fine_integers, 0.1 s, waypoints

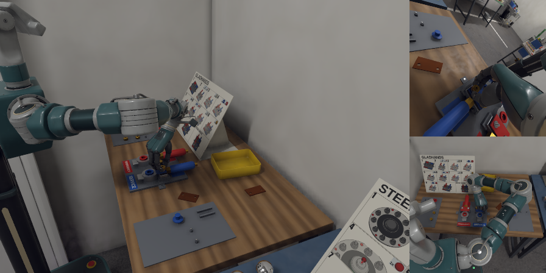R 418 -252 943, 0 -2 -100, -96 -28 0, 11, tips 15 35 123, 24 61 124, 6 59 124, -10 40 63, -21 40 57. Base. Camera 51 -1087 1530, 49 74 -46, 83 -56 -1
41804,-25241,94268,25030,-18754,166,1063,1473,3477,12331,2402,6145,12445,560,5935,12401,-962,4046,6341,-2104,3962,5734,0,0,0

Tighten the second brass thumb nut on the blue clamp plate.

41750,-25355,94316,22310,-22041,145,0,1747,5544,11523,2232,5226,12115,562,5040,11984,-965,4049,6151,-2055,3958,5578,1,9,-4
